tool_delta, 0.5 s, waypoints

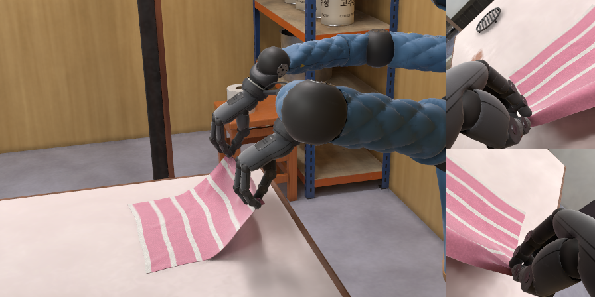R -6 591 1436, -1 100 0, -98 -1 -20, 0, tips 17 47 120, 24 55 124, 6 57 124, -13 52 121. L 40 589 1189, -1 100 0, 98 1 21, 0, tips 17 -45 121, 25 -58 124, 6 -56 123, -13 -53 121. Camera 1472, -2 38 93, 100 4 0

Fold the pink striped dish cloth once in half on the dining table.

R499464391500500501500t503515493i499488494m500493497r500500500 L500538393500500501500t503483492i499514494m500504498r500501500
